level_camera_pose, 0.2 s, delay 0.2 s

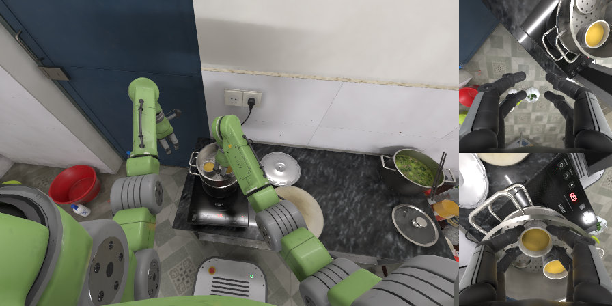R -7 693 387, 0 100 0, -64 0 -77, 33, tips 19 -24 146, 18 25 146, -18 25 146, -18 -24 146. L -243 619 451, 5 100 -5, 63 -8 -78, 31, tips 18 24 147, 18 -24 147, -18 -23 146, -18 24 147. Base. Camera 1682, 0 83 56, 100 0 0
R498673347500600500436500423033t500500500i500500500m500500500r500500500 L439655363505600495563492422031t500500500i500500500m500500500r500500500 B500500500

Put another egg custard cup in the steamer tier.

R498674347500600500436500423018t500516494i499477492m499478493r499522492
